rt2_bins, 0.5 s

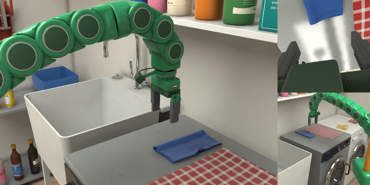R 630 508 465, 0 0 -100, 66 -75 0, 94. Camera 712 -376 889, -17 91 -37, 98 18 -1

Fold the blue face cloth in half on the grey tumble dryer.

0 127 128 128 127 128 128 1
